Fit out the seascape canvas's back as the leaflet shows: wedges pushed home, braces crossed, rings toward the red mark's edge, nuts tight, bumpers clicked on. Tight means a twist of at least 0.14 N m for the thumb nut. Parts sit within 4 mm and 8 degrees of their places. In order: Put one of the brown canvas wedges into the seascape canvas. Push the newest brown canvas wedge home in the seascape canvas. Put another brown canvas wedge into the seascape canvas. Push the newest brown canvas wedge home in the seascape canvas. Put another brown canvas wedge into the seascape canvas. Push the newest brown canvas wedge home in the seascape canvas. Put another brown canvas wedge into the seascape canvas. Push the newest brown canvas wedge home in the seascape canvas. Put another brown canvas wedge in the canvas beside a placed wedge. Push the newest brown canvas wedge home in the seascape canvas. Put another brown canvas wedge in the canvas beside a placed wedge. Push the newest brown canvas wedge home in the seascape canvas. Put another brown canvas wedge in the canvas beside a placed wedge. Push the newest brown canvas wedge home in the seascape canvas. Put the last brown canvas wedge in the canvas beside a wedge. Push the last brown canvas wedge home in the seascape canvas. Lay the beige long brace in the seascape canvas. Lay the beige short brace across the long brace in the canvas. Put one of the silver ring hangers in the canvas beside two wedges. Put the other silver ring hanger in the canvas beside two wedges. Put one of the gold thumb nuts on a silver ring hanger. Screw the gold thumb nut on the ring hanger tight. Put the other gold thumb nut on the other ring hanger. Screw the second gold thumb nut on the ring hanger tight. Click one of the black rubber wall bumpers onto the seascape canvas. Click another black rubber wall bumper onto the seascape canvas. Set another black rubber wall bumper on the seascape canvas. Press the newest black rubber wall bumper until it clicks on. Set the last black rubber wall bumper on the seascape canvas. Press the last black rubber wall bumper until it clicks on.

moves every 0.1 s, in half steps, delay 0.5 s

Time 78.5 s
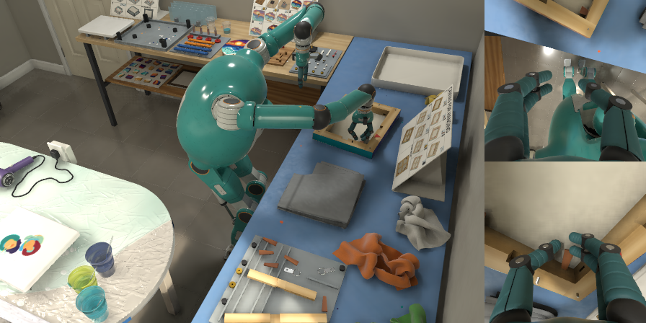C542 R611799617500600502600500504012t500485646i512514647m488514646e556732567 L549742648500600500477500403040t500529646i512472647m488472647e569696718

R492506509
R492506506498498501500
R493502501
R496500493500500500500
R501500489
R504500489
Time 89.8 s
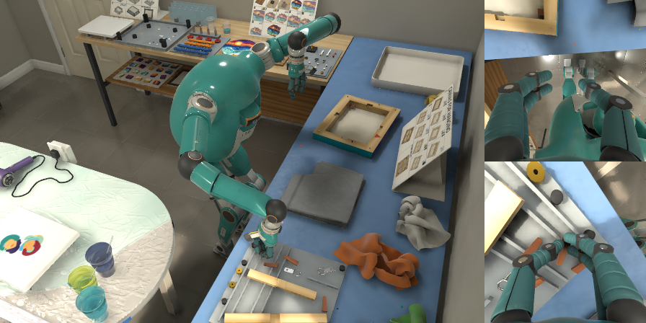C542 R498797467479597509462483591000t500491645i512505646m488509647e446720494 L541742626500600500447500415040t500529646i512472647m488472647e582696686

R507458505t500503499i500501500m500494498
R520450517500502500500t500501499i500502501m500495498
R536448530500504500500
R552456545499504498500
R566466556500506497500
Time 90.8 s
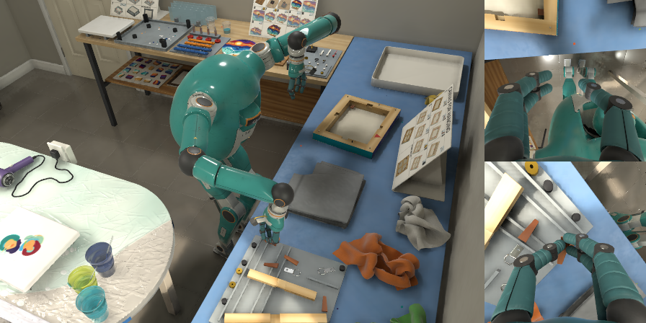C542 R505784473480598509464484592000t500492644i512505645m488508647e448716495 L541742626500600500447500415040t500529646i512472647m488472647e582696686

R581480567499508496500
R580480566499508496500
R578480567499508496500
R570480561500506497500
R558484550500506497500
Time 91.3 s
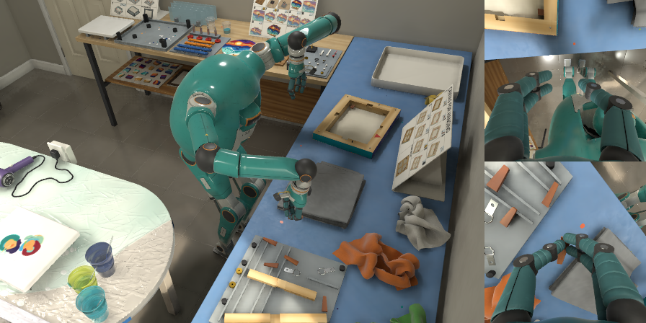C542 R527777492484598510470486594000t500491644i512505646m488508647e462714497 L541742626500600500447500415040t500529646i512472647m488472647e582696686

R543490535
R527494522499504498500
R512496511499502498500
hold
hold
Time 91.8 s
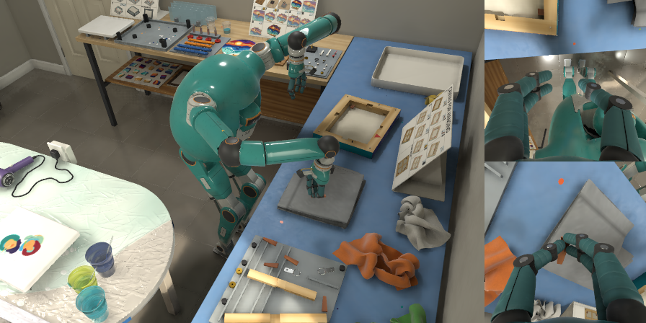C542 R548771510488599510477487596000t500491644i512505646m488508647e480714503 L541742626500600500447500415040t500529646i512472647m488472647e582696686

B500500501
B501502506
B503505516
B505508528
B507512539
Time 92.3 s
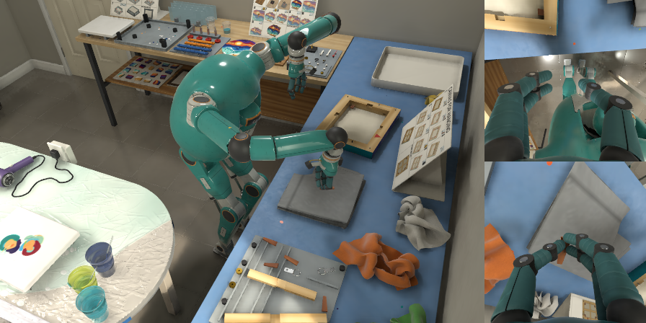C542 R555769516489599510479488597000t500491644i512505646m488508647e486714506 L541742626500600500447500415040t500529646i512472647m488472647e582696686

B508515549
B509517557
B511520565
B512522570
B512523574
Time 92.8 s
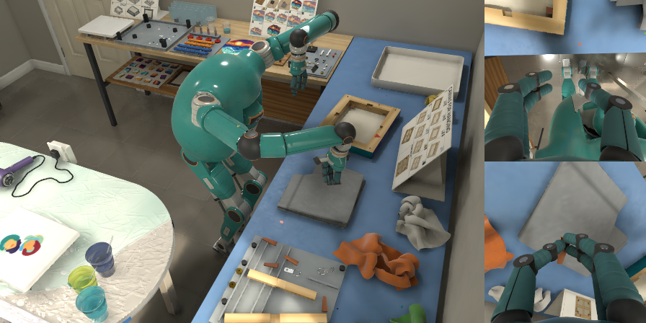C542 R564770523489599510473488595000t500491644i512505646m488508647e494714508 L544742632500600500453500412040t500529646i512472647m488472647e582696693

B512523576
B512523576
B512523575
B511522572
B510520566
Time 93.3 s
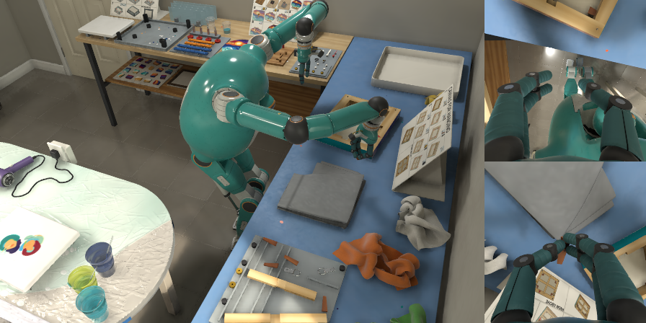C542 R599770558487599507451488586000t500491644i512505646m488508647e532714526 L553742659500600500475500403040t500529646i512472647m488472647e575696725

B510518559
B509515551
B507512541
B505509531
B503506519
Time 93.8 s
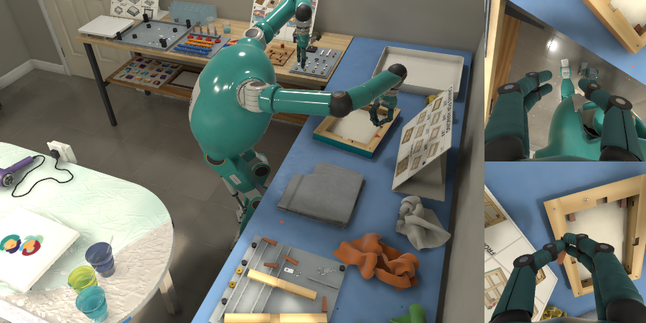C542 R626770609485599502428488569000t500491644i512505646m488508647e572714559 L554742692500600500504500400040t500529646i512472647m488472647e556696763

B501502508
hold
hold
hold
hold
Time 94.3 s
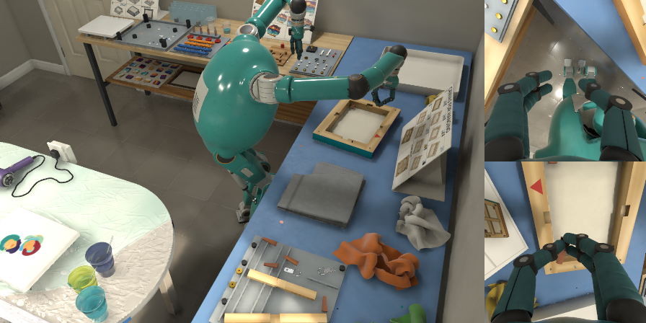C542 R635770641485599500418488556000t500491644i512505646m488508647e592714585 L550742711500600500520500402040t500529646i512472647m488472647e539696783

R501504507500506497500
R502510512502514496500
R501518517502522493500
R502528524502526490500
R504540526502522490500
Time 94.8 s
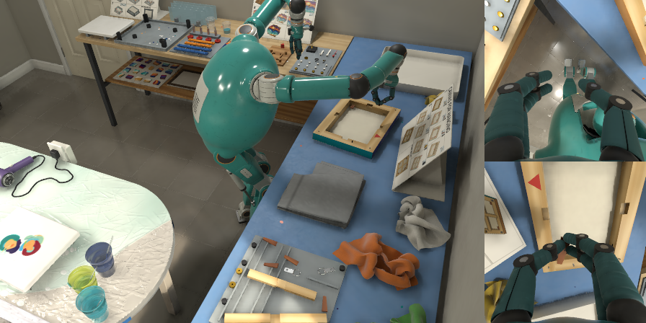C542 R635770641485599500418488556000t500491644i512505646m488508647e593714587 L550742711500600500521500402040t500529646i512472647m488472647e538696784

R502548524502516493500
R501548520500510497500
R502544514
R502532509
R502518506502500499500
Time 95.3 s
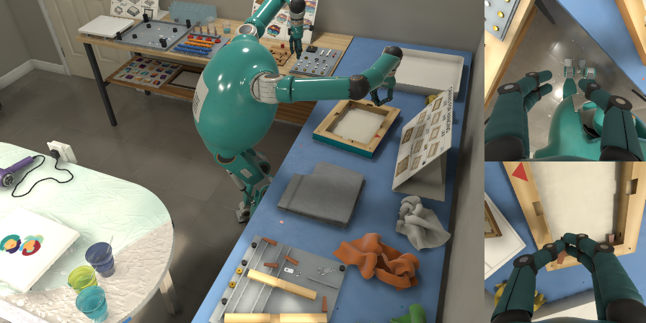C542 R636775646492600504428492569000t500491644i512505646m488508647e593715587 L550742712500600500521500402040t500529646i512472647m488472647e538696784

R501508502
hold
R500500500
hold
R500502500
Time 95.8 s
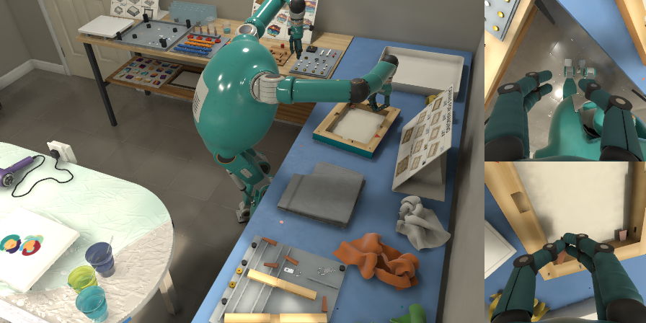C542 R636786651494600504432493573000t500491644i512505646m488508647e594720589 L550742712500600500521500402040t500529646i512472647m488472647e538696784

R501510502502496499500
R501520502502494496500
R501532504503490495500
R504542505505486493500
R505540506503488495500
R505528506502492496500
R504516505502496496500
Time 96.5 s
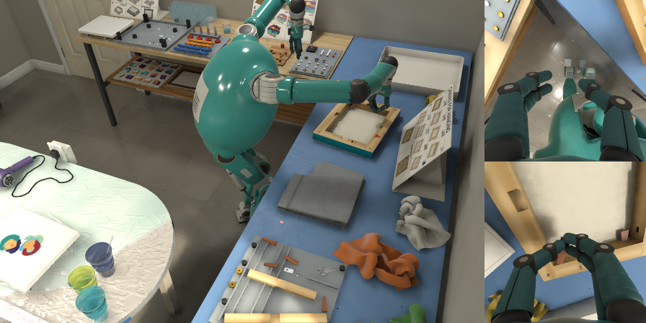C542 R637787651495600505431492572000t500491644i512505646m488508647e594722589 L550742712500600500521500402040t500529646i512472647m488472647e538696784

R504508505
hold
hold
hold
R501500502500502503500
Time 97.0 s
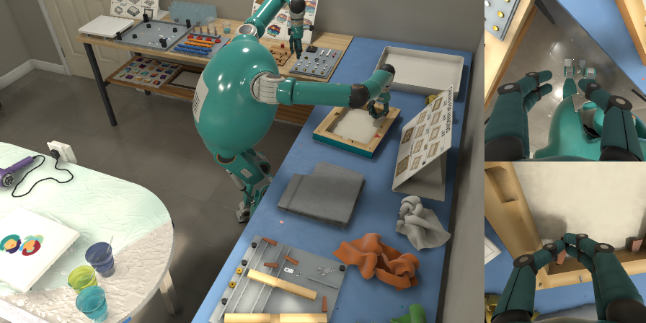C542 R638796652499600508424494565000t500491644i512505646m488508647e594726589 L550742712500600500521500402040t500529646i512472647m488472647e538696784

R503502503501502504500
R501502504503502503500
R503504503501504502500
R503504503
R503506503
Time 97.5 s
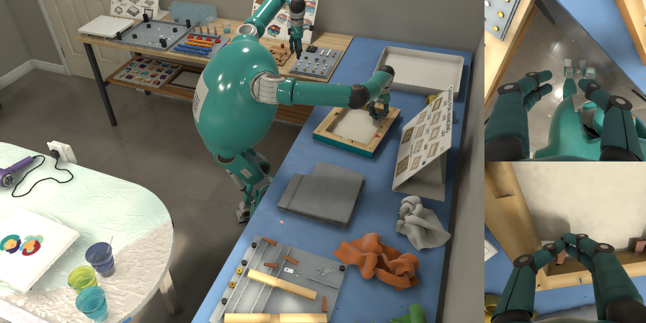C542 R638798653500600508424494565000t500491644i512505646m488508647e594727589 L550742712500600500521500402040t500529646i512472647m488472647e538696784

R503506503
R503504503
R503502503
R503502503500500503500
R504500505498500504500
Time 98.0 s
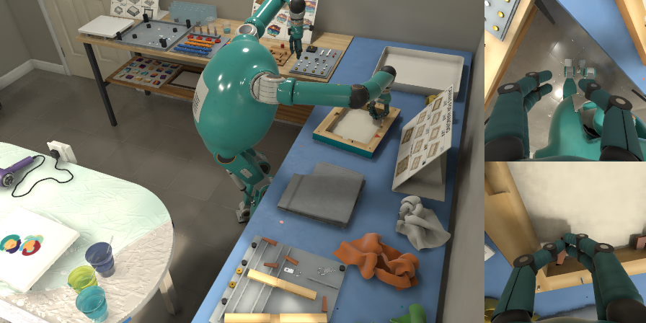C542 R639798654498600509426492566000t500491644i512505646m488508647e595728590 L550742712500600500521500402040t500529646i512472647m488472647e538696784

R505496503498500504500
R504496502497500503500
R501498502497500503500
hold
hold
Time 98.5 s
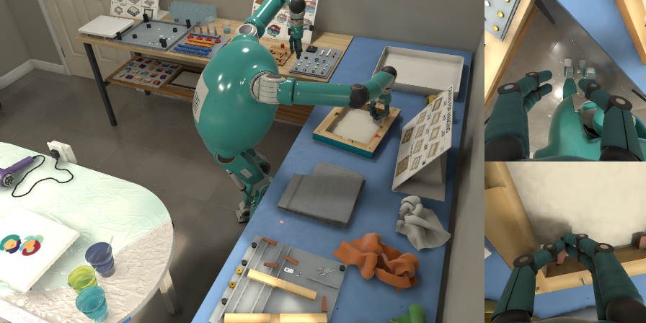C542 R639799655496600509426491567000t500491644i512505646m488508647e595729592 L550742712500600500521500402040t500529646i512472647m488472647e538696784

hold
hold
hold
R502500499
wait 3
R501498502500500503500
hold
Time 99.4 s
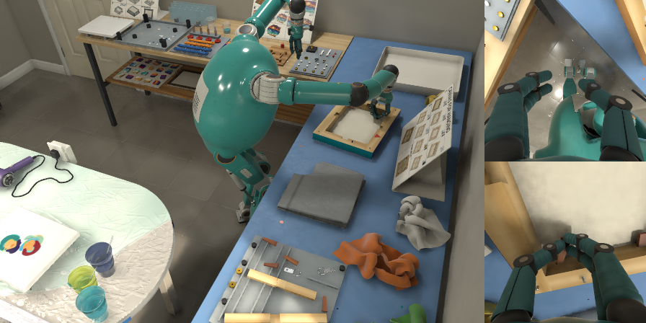C542 R640799655494600507426491567000t500491644i512505646m488508647e596729595 L550742712500600500521500402040t500529646i512472647m488472647e538696784

R503496503498498504500
R504496502497500505500
R504496505
R503498503497500503500
hold
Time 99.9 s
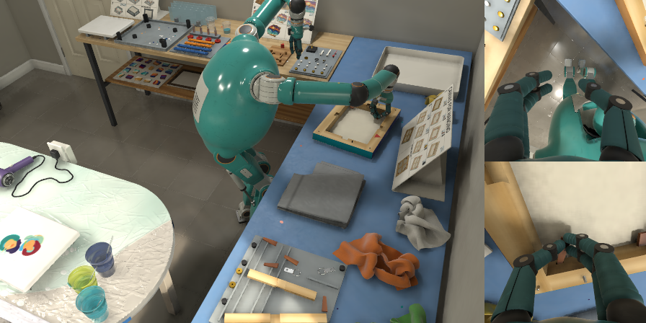C542 R640799655493600507426490567000t500491644i512505646m488508647e596729596 L550742712500600500521500402040t500529646i512472647m488472647e538696784

hold
hold
Ri500501500m500497499
Rt500498500i500504500m500501499
Rt500495501i500507501m500505500
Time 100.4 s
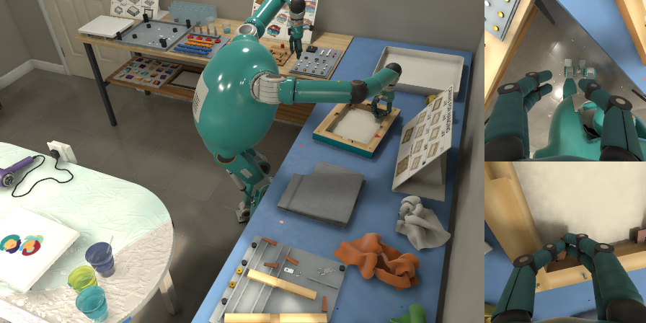C542 R641798656490599504426489567000t500491644i512505646m488508647e596729600 L550742712500600500521500402040t500529646i512472647m488472647e538696784

Rt500494501i500508501m500506500
hold
hold
R497500500
R493500501499500498500
R487500498498500494500
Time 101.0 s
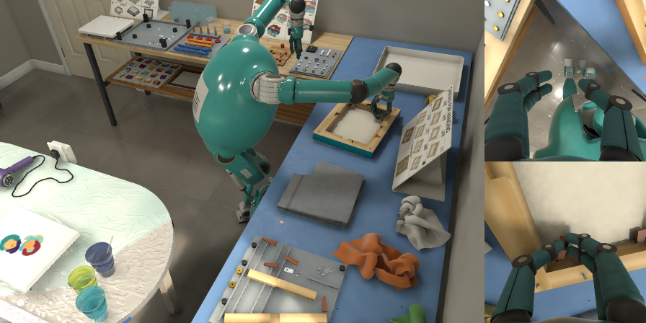C542 R641798656490599504426489567004t500489645i512510646m488510646e596729600 L550742712500600500521500402040t500529646i512472647m488472647e538696784

R482500494495500488500
R476502494494500487500
R477506498497498490500
R483510504
R489510509
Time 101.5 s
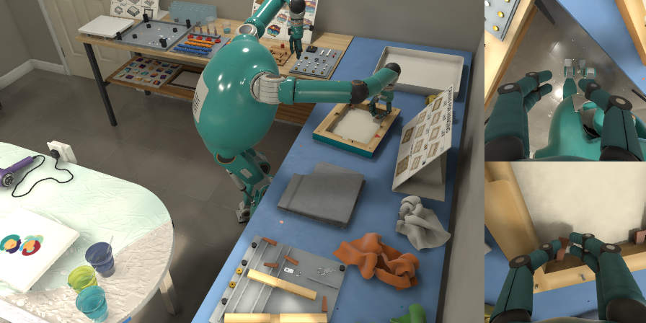C542 R640798656491599504426491567012t500485645i512514647m488514647e596728599 L550742712500600500521500402040t500529646i512472647m488472647e538696784

R496508511500500500500
R502504509
R507498505
R508494501
R512494498
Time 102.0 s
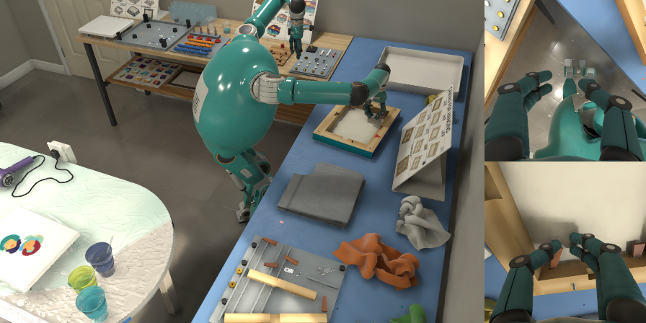C542 R635799656499600501425499566012t500485645i512514647m488514647e595727593 L550742712500600500521500402040t500529646i512472647m488472647e538696784

R512496498t500499500
R509496495
R506498495
R505500493
R499502493
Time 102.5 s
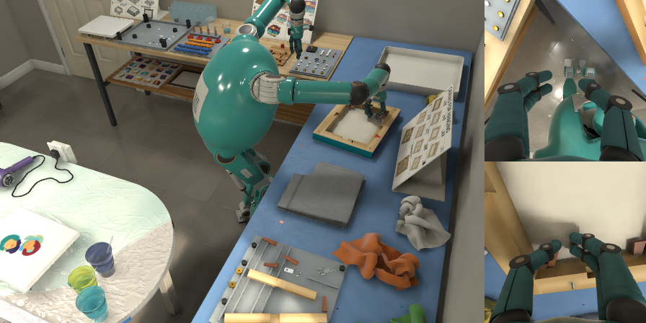C542 R636799657499600501425499567011t500486645i512514647m488514647e596727595 L550742711500600500521500402040t500529646i512472647m488472647e538696784

R496500493
hold
hold
hold
hold
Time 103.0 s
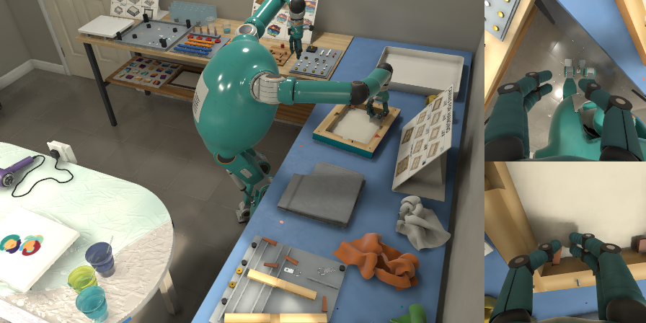C542 R638799656499600501425499566012t500485645i512514647m488514647e596727595 L550742712500600500521500402040t500529646i512472647m488472647e538696784

R498504501
R494508502500502500500
R493508504
R497506505
R501504507502500499500
R507502505
R510500502
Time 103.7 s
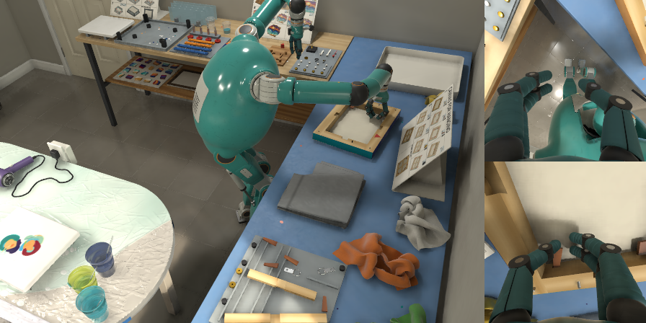C542 R637799655499600501425499567012t500485645i512514647m488514647e595727594 L550742712500600500521500402040t500529646i512472647m488472647e538696784

R511498501
R510498502
R510500505
R511500507
R511500507
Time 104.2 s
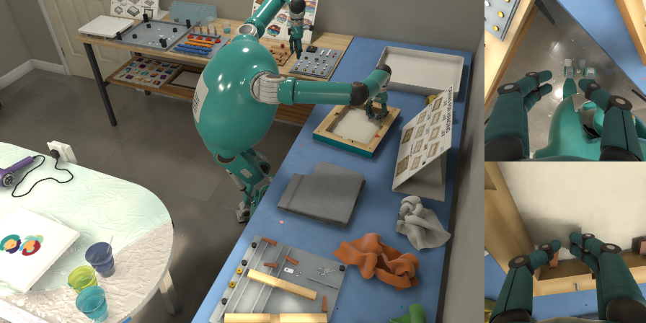C542 R637801656500600502426499567012t500485645i512514647m488514647e596728595 L550742712500600500521500402040t500529646i512472647m488472647e538696784

R508500503
R505500503
hold
R503498503
hold
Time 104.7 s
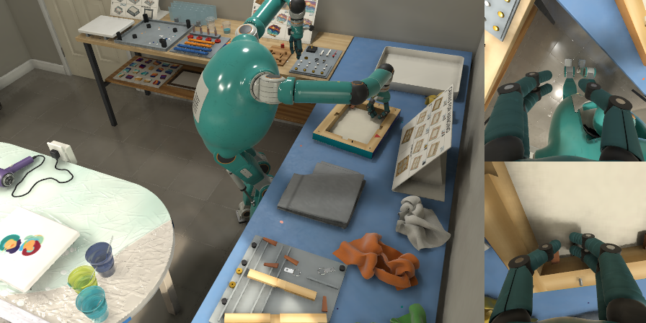C542 R640800658500600502426499567012t500485645i512514647m488514647e596728598 L550742712500600500521500402040t500529646i512472647m488472647e538696784

hold
hold
R498498501t500496501i500504500m500505500
R496492501t500493501i500506500m500506500
R493474498500498500500t500492500
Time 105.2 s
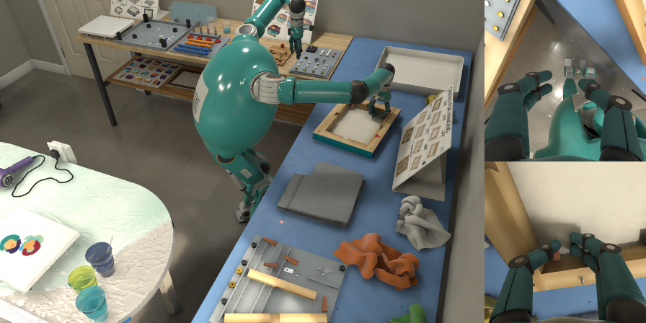C542 R641800658500600501426499567012t500485645i512514647m488514647e596729599 L550742711500600500521500402040t500529646i512472647m488472647e538696784

R489458491500494500500t500494500
R491444477500484500500t500499500
R492440460498470501500t500502500
R496442440498450501500
R500452423498434501500e481468440
R504460412500426503500
